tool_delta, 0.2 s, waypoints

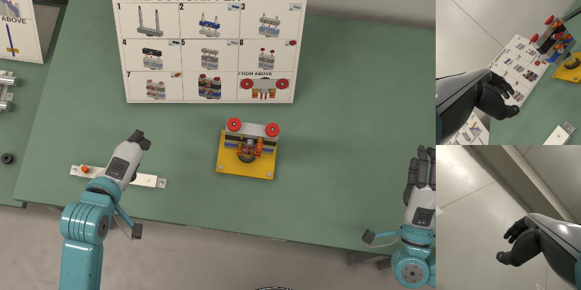R 416 934 286, 16 17 97, 2 -99 17, 33, tips 15 23 124, 21 71 125, 4 71 125. L -157 980 305, 8 90 42, -34 42 -84, 26, tips 15 -26 124, 24 -67 126, 6 -67 125. Base. Camera 1960, 1 95 32, 100 -1 0

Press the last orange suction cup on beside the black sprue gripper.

R500500500500500500501t500499500i500500500m500500500 L434528498476501491501t500500500i500500500m500500500 B500500500
